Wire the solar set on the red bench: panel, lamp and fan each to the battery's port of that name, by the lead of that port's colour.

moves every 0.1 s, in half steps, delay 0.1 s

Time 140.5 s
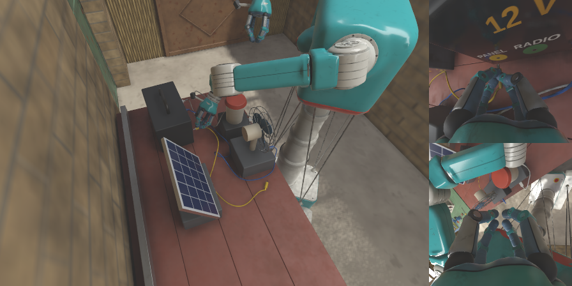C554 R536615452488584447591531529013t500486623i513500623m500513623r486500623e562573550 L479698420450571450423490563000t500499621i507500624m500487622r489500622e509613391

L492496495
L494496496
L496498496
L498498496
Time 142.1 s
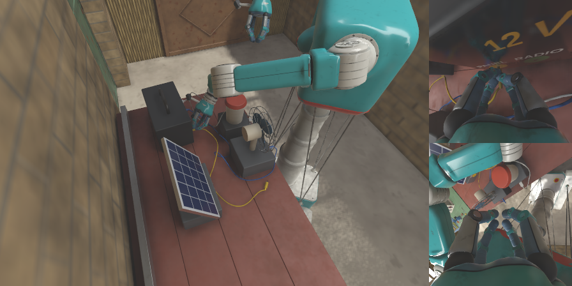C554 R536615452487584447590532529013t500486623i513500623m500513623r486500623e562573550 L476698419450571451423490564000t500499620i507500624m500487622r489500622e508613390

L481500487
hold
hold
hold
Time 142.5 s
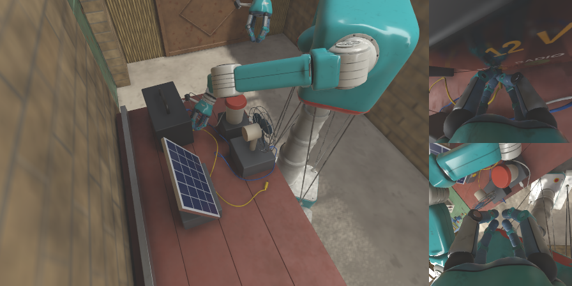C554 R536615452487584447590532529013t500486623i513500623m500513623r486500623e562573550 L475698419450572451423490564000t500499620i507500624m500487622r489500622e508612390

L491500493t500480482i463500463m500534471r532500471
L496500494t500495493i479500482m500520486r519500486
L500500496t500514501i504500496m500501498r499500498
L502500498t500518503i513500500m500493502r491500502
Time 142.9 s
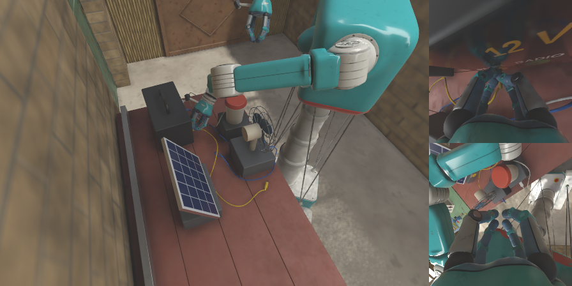C554 R536615452487584447591531529013t500486623i513500623m500513623r486500623e562573550 L475698419450571451423490563000t500500619i507500623m500487622r489500622e508613390

L504500498t500519504m500492502r489500502
L506498500i513500502m500492502r489500502
L508490501i512500502m500494501r493500501
L510480505t500504500i514500502
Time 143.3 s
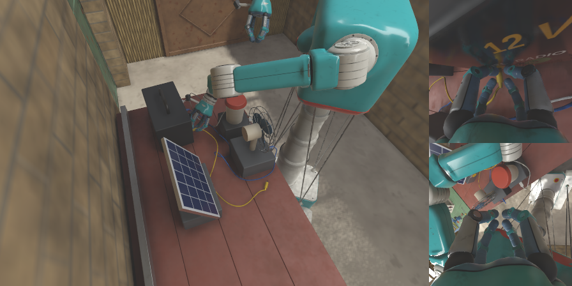C554 R536615452487584447591531529013t500486623i513500623m500513623r486500623e562573550 L476698419450571451423490563027t500519623i515500622m500479623r479500623e508613390

L517466513t500511500i521500501m500490500r491500500
L525456518t500505500i513500501m500497500r497500500
L532446522t500511501i510500500m500490500r490500500
L534440524502500496500t500515500i511500500m500485500r485500500
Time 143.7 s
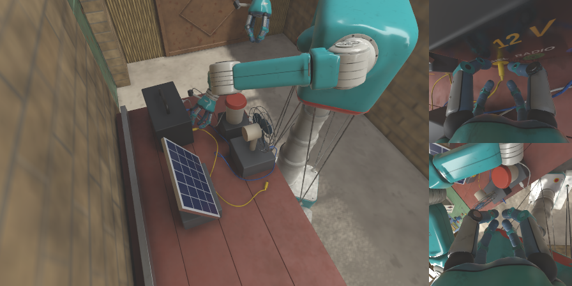C554 R536615452487584447591531529013t500486623i513500623m500513623r486500623e562573550 L480691422450571451423490563041t500527623i533500623m500473623r473500623e507607391

L523442514511504479500i509500500
L508448501523510460500
L499452492537508451500
L499456486547504449500t500495500i495500500m500505500r505500500
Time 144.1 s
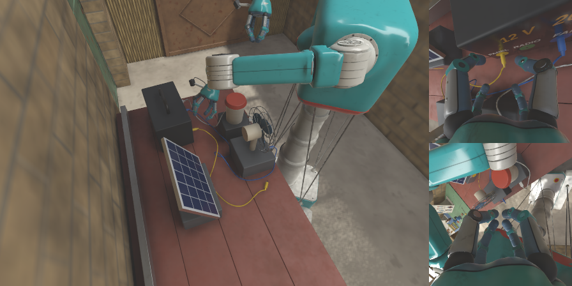C554 R536615452487584447591531529013t500486623i513500623m500513623r486500623e562573550 L484680424463585462425497566069t500541623i542500623m500459623r459500623e504597378

L501458482553504452500t500488500i488500500m500512500r512500500
L503460480557502456500t500488500i488500500m500512500r512500500
L502462478560500462500t500488500i487500500m500513500r512500500
L502464476562498466500t500488500i487500500m500513500r513500500
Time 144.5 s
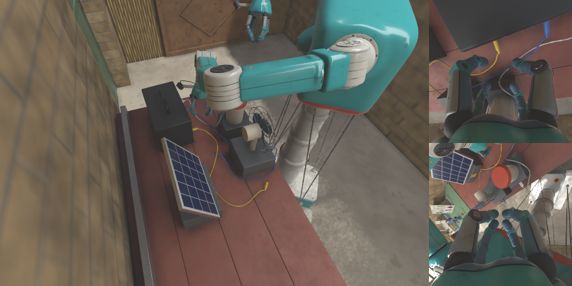C554 R536615452487584447591531529013t500486623i513500623m500513623r486500623e562573550 L485672422496600501425496566049t500531623i532500624m500469624r469500623e508594353

L506466472562498470500t500495500i495500499m500505499r505500499
L508468469564498474500t500491497i486500495m500514495r514500495
L510470467567496477500t500497500i496500500m500504500r504500500
L512470467567494481500t500492497i489500496m500511496r511500496
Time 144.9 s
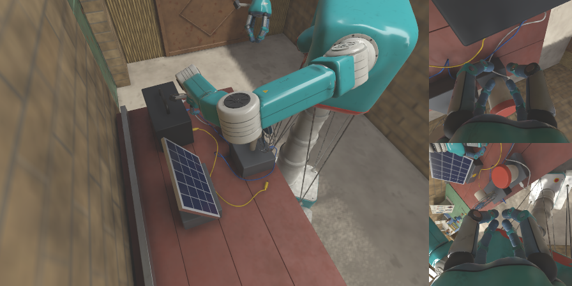C554 R536615452488584447591531529013t500486623i513500623m500513623r486500623e562573550 L486665417516587547422482560026t500520622i520500621m500480622r480500621e518599332

L516470463569492487500t500483492i477500487m500523487r523500487
L521472458570490493500t500499499i497500499m500503499r502500499
L527474452568490501500t500493497i489500495m500512495r511500495
L530474446565488510500t500509505i512500507m500488506r488500507
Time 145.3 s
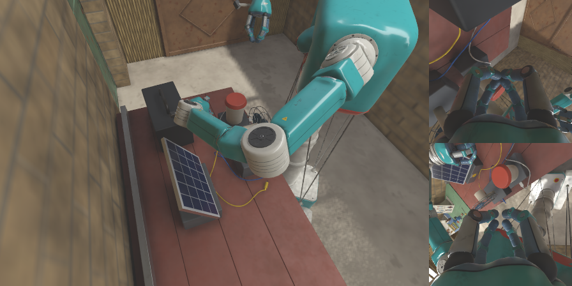C554 R536615452488584447591531529013t500486623i513500623m500513623r486500623e562573550 L489659409517552584417462540006t500511619i509500617m500491618r492500617e534609317

L538476437560490522500t500507504m500490505
L545480431550494535500
L555486424535500548500e585518460
L559494422520508559500e574498465
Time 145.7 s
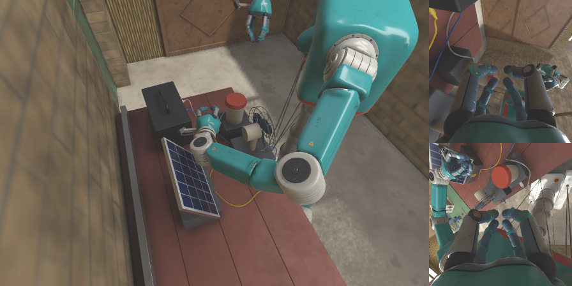C554 R536615452488584447591531529013t500486623i513500623m500513623r486500623e562573550 L497654395504517598426434514022t500518623i518500623m500483623r483500623e553615306

L557502424506518564500
L555508428494524565500
L552510436486528563500
L550516442484532561500
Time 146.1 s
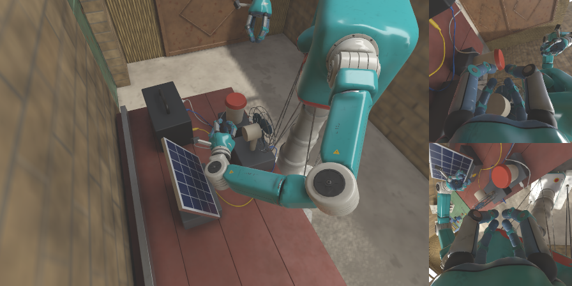C554 R536615452488584447591531529013t500486623i513500623m500513623r486500623e562573550 L509655379509519598466408521024t500519623i519500623m500482623r482500623e564610301

L548520445482534559500
L548524447480536556500
L549528451478540554500
L547532455479542552500
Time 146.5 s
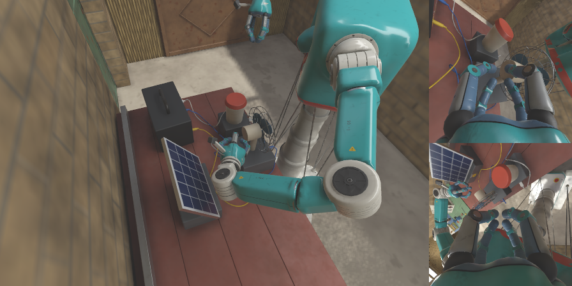C554 R536615452488584447591531529013t500486623i513500623m500513623r486500623e562573550 L519661367521539589515408537024t500519623i519500623m500482623r482500623e568603298

L549538455479546552500e514466493
L551544454479546548500e510464495
L551550454479548546500
L553558454481550543500
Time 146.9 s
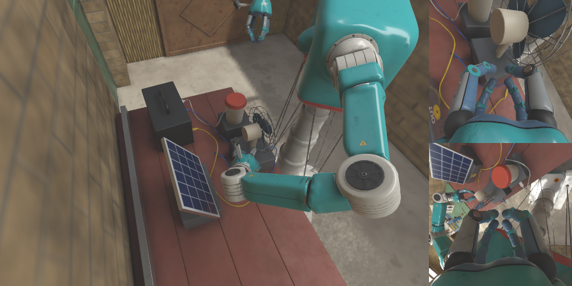C554 R536615452487584447591531529013t500486623i513500623m500513623r486500623e562573550 L530671356530562573559428537024t500519623i519500623m500482623r482500623e571596297

L557572458485554541500
L558582464488554537500
L547578479494544526500
L530564492499532516500
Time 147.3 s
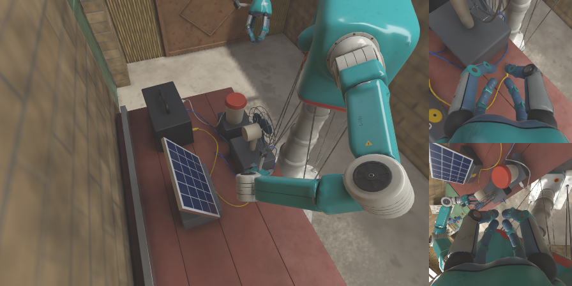C554 R536615452487584447591531529013t500486623i513500623m500513623r486500623e562573550 L542688347534578553587453514024t500519623i519500623m500482623r481500623e575601297

L514536499503516508500
L506510502
hold
L502496500498500500500
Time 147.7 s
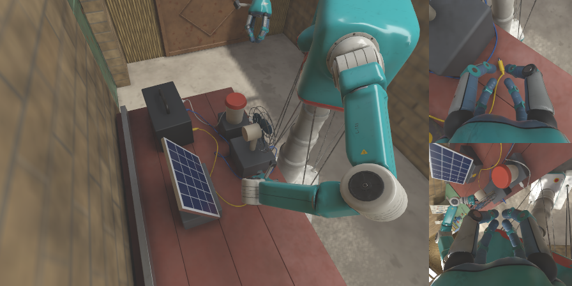C554 R536615452487584447591531529013t500486623i513500623m500513623r486500623e562573550 L545695347535579550590457504024t500519623i519500623m500482623r481500623e576605297

hold
hold
L504502504500492500500
L509508507502482498500
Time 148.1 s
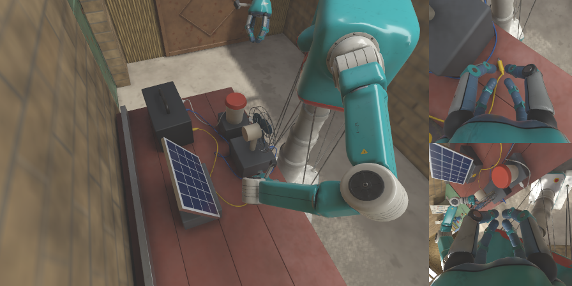C554 R536615452487584447591531529013t500486623i513500623m500513623r486500623e562573550 L545695347534580550590458505024t500519623i519500623m500482623r481500623e576605297

L511510507502480498500
L509512507500480500500
L513522513500476500500
L515532515502474500500
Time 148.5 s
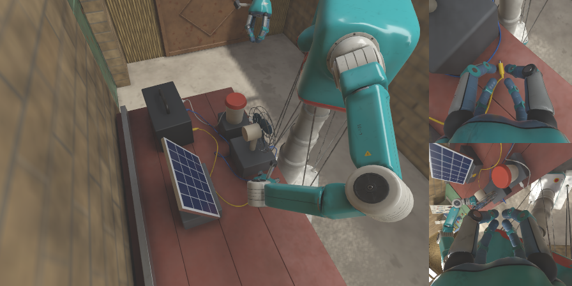C554 R536615452487584447591531529013t500486623i513500623m500513623r486500623e562573550 L547699349527579555588457519024t500519623i519500623m500482623r481500623e581607297

L513536515502484500500
L507532512
L502520506
L500510502498500500500
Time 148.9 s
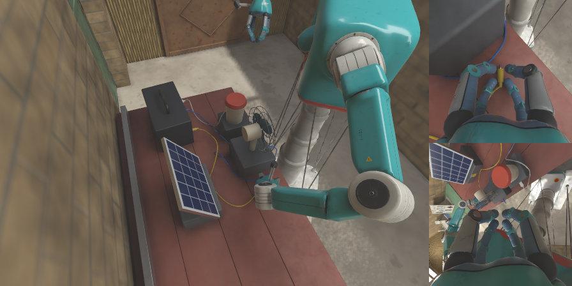C554 R536615452487584447591531529013t500486623i513500623m500513623r486500623e562573550 L549706352522578558586456527024t500519623i519500623m500482623r481500623e583614298

L502504500
hold
hold
L502500500t500496500i496500500m500503501r503500501
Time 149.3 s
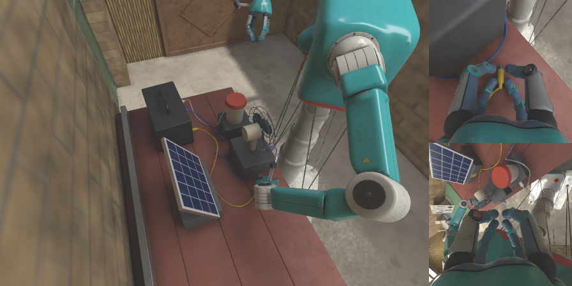C554 R536615452487584447591531529013t500486623i513500623m500513623r486500623e562573550 L549707352522579557586457527023t500519623i519500623m500482623r482500623e583614298

Lt500495500i495500500m500504501r504500501
Li495500500
Lt500495500i495500500m500498500r498500500
Lt500495500i495500500
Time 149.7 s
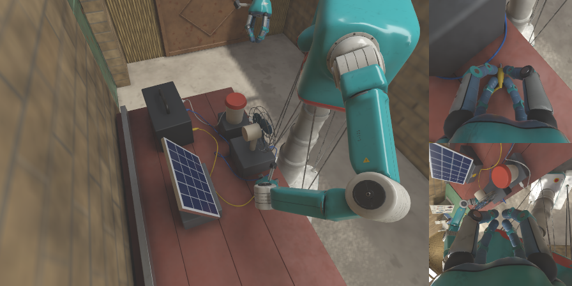C554 R536615452487584447591531529013t500486623i513500623m500513623r486500623e562573550 L549707352522579557586457527016t500514623i515500623m500485624r485500624e583614298

Li495500500
L502500500t500495500i494500500
Lt500495500i494500500
Lt500495500i494500500
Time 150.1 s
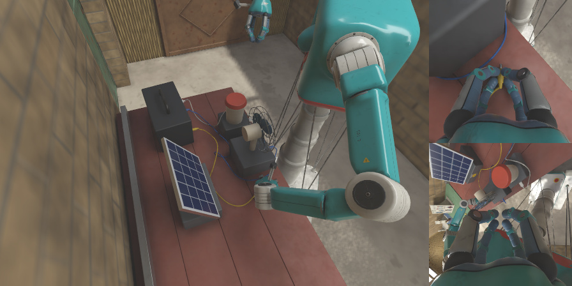C554 R536615452487584447591531529013t500486623i513500623m500513623r486500623e562573550 L549707352522579557586456527011t500509623i509500624m500484622r484500622e583614298

Lt500495500i493500501
Lt500494496i489500495m500506497r506500497
L502502500t500488492i480500486m500516492r516500492
Lt500493494i487500490m500510495r510500495
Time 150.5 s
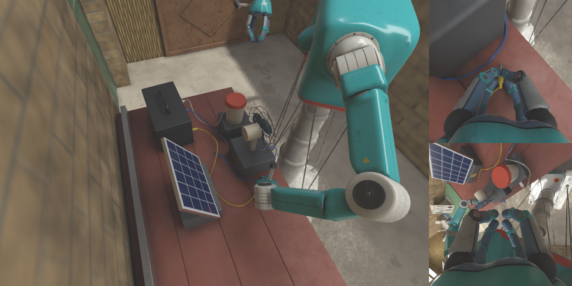C554 R536615452487584447591531529013t500486623i513500623m500513623r486500623e562573550 L549707352522579558586456527008t500507624i507500626m500485622r484500622e583614298

L502502498t500495497i490500493m500505498r506500498
Lm500503499
hold
Lr507500497
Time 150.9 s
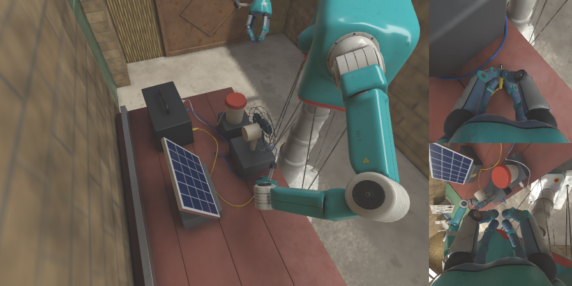C554 R536615452487584447591531529013t500486623i513500623m500513623r486500623e562573550 L549708352522579558586456527006t500506622i507500624m500487621r485500622e583614298

Lt500494497i489500493m500505498r508500496
Lt500493496i488500492m499507497r510500495
Li486500492m499508497r511500495
L502500498t500492495i485500491m499509496r512501495
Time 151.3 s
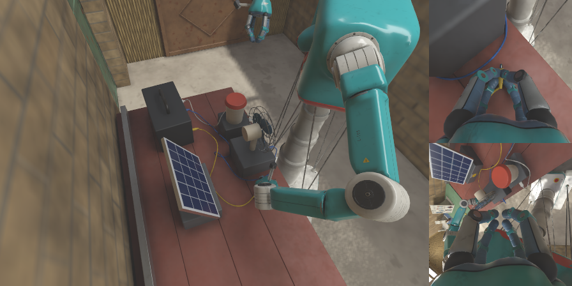C554 R536615452487584447591531529013t500486623i513500623m500513623r486500623e562573550 L549708352522579558586456527006t500506622i507500623m500487621r486500622e583614298

L502492498m499510495r512501494
L502480498t500492495m499509495r512501494
L500460500t500491495i484500490m499511495r513501493
L500444500t500491494i483500488m500513493r514500492
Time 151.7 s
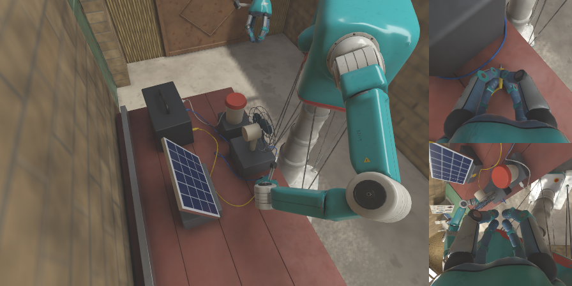C554 R536615452487584447591531529013t500486623i513500623m500513623r486500623e562573550 L549705352522579558586456527005t500505622i506500623m500487621r486500622e583610297

L500442498t500490494i482500488m500514493r515500492
L502448500t500489493i480500487m500515491r516500491
L502468500t500488493i480500486m500516490r517500490
Lt500488492i478500485m500517490r518500490
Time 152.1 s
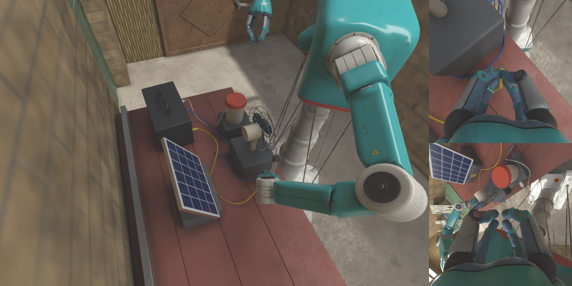C554 R536615452487584447591531529013t500486623i513500623m500513623r486500623e562573550 L549694352522579557586456527004t500505622i506500623m500487621r486500622e582601296

L500496500t500487492i477500484m500518489r519500489
Lt500486491i476500483m500519488r520500488
L500498500502498500500t500486490i475500481m500520487r521500487
L494504500506486502500t500485490i474500480m500522486r522500486
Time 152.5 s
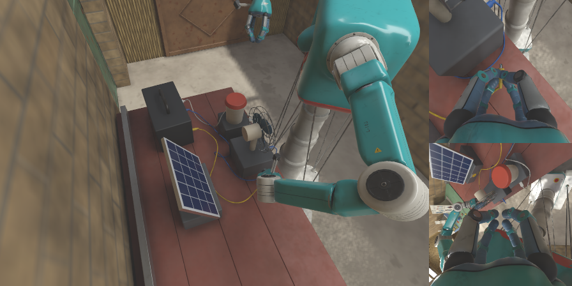C554 R536615452487584447591531529013t500486623i513500623m500513623r486500623e562573550 L549694352522579558586456527003t500504621i506500623m500487621r487500622e583601296

L486510501510472503500t500485489i473500479m500523485r523500485
L476512498515454507500t500484489i472500478m500524484r524500484
L467514490519440509500t500484488i471500476m500525482r525500483
L465512484520434507500t500483487i470500475r526500482
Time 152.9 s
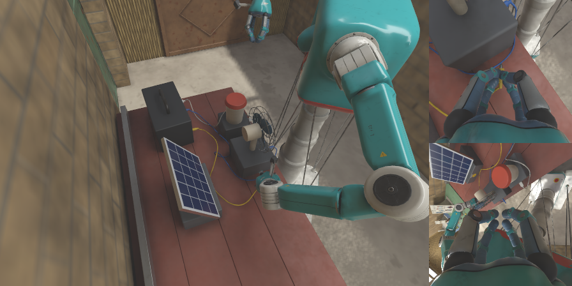C554 R536615452488584447591531529013t500486623i513500623m500513623r486500623e562573550 L544696352503574568578456545002t500503621i506500623m500487621r487500621e594608297

L465506482519434507500i470500474m500527480r526500481
L462500478517434507500e570536521
L460494475519434507500m500526480e566536524
L458490475519432507500m500526481
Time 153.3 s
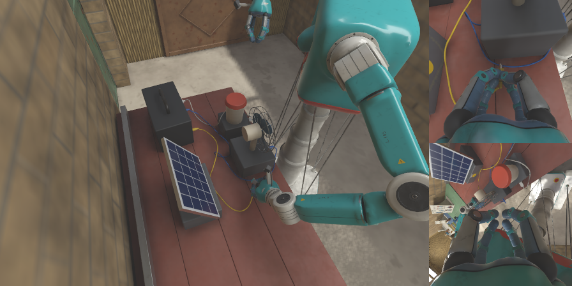C554 R536615452488584447591531529013t500486623i513500623m500513623r486500623e562573550 L535698348464563569550451571002t500503621i506500623m500487621r487500621e609617301

L458486477516434505500
L456484477516434503500t500482486i468500472m500528479r528500479
L456486479518434499500t500483487i469500474m500526481r527500481
L459488485518432495500i470500474r526500481
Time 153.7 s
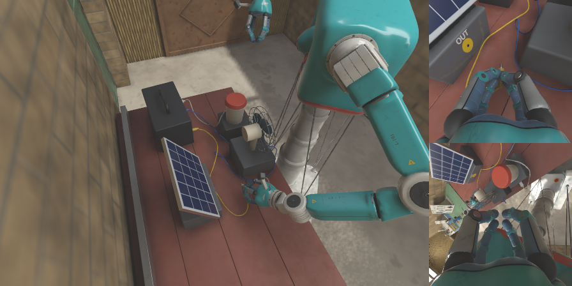C554 R536615452487584447591531529013t500486623i513500623m500513623r486500623e562573550 L525695342432554550513442580002t500503620i506500623m500487621r487500621e618623307

L462488495517436491500
L462492505519438487500t500482486i468500472m500528479r528500479
L465498514519438481500t500483487i470500474m500526481r526500481e442500480
L470502526518440475500
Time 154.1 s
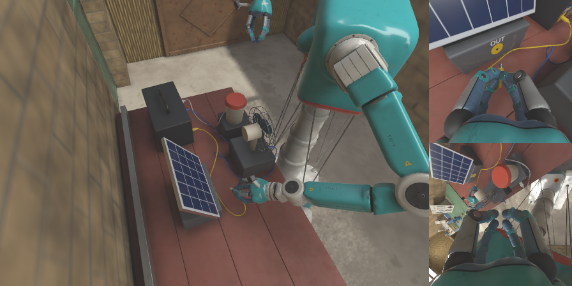C554 R536615452487584447591531529013t500486623i513500623m500513623r486500623e562573550 L516694341419555521471431567002t500503620i506500623m500487621r487500621e611623304

L476506534518444471500
L482506535516454471500t500482486i468500472m500528479r528500479
L490506533512466473500t500480483i466500467m500531475r531500475
L497502518507480483500t500484488i470500475m500526481r526500481
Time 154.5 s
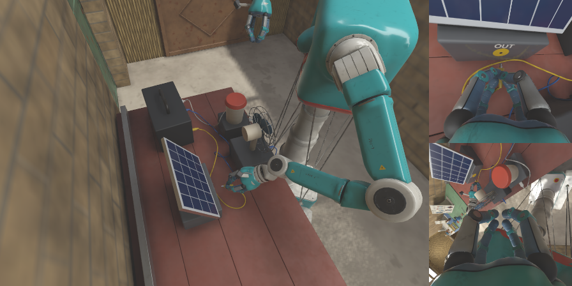C554 R536615452487584447591531529013t500486623i513500623m500513623r486500623e562573550 L511696348428570500436434540002t500502620i506500623m500487621r487500621e596628304

L500498506
hold
hold
L500498498
